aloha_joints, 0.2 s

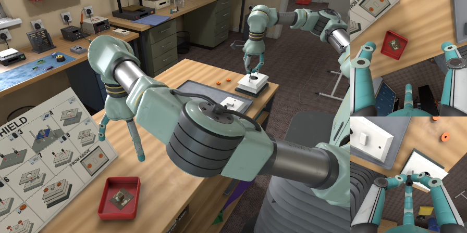R joints 110 62 -99 102 -119 118 -83, 464 -370 133, 0 1 -100, -13 -99 -1, 11, tips 0 -13 146, 12 7 146, -12 7 146. L joints 121 37 -115 65 -105 118 -106, 578 328 221, 0 0 -100, 0 -100 0, 142, tips 0 82 147, 71 -41 147, -71 -41 147. Torso joints 306. Base. Camera 208 636 655, 45 -64 -62, -84 -54 -5
[2.116, 0.644, -2.009, 1.135, -1.840, 2.056, -1.847, 1.00, 0.000, 0.082, 0.147, 0.071, -0.041, 0.147, -0.071, -0.041, 0.147, 1.924, 1.079, -1.734, 1.774, -2.073, 2.063, -1.447, 0.08, 0.000, -0.013, 0.146, 0.012, 0.007, 0.146, -0.012, 0.007, 0.146, 0.306, 0.000, 0.000, 0.000]

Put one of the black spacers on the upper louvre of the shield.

[2.116, 0.644, -2.009, 1.134, -1.840, 2.056, -1.847, 1.00, 0.000, 0.082, 0.147, 0.071, -0.041, 0.147, -0.071, -0.041, 0.147, 1.984, 1.166, -1.799, 1.698, -2.112, 2.103, -1.644, 0.00, 0.000, -0.008, 0.144, 0.005, 0.003, 0.142, -0.004, 0.003, 0.142, 0.306, 0.000, 0.000, 0.000]
